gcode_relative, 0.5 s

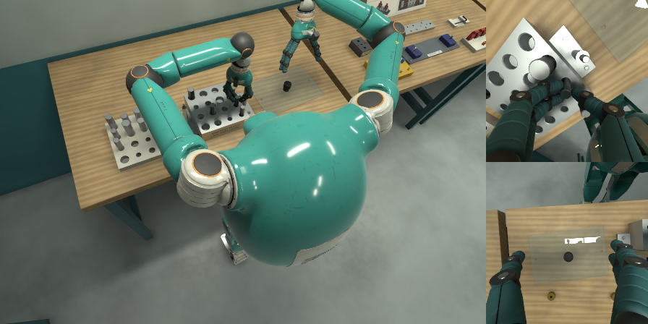R 372 -273 1047, -34 1 -94, 2 100 0, 126, tips 0 -75 146, 12 74 147, -12 74 147. L 369 -23 964, 0 0 -100, -71 -70 1, 10, tips 0 14 146, 12 -14 146, -12 -12 146. Base. Camera -211 302 1771, 37 -26 -89, -43 -90 8

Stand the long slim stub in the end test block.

T2 G91 G1 X7.3 Y24.9 Z64.3 A0.0 B0.0 C0.0 S24.1
T2 M100 (thumb) 0.0 4.8 0.1
T2 M100 (index) 0.0 -5.6 0.1
T2 M100 (middle) 0.0 -6.6 0.0
